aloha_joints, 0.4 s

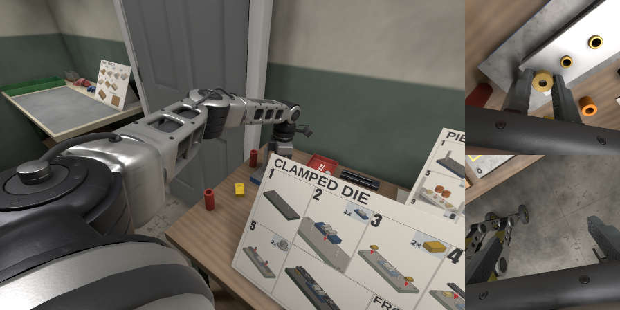R joints 101 -7 63 102 72 115 78, 305 -461 369, 0 0 -100, 0 -100 0, 110. L joints 83 41 -101 44 98 -75 -37, 566 407 71, 0 0 -100, -64 -77 0, 25. Torso joints 482. Base. Head 52 36. Camera 94 69 522, 50 64 -58, 79 -62 0
[1.443, 0.708, -1.769, 0.761, 1.712, -1.307, -0.646, 0.23, 1.758, -0.121, 1.092, 1.786, 1.255, 2.006, 1.360, 1.00, 0.482, 0.000, 0.000, 0.000, 0.904, 0.621]

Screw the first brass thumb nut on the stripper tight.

[1.431, 0.713, -1.740, 0.769, 1.687, -1.311, -1.016, 0.00, 1.759, -0.120, 1.092, 1.784, 1.255, 2.007, 1.361, 1.00, 0.482, 0.000, 0.000, 0.000, 0.903, 0.621]
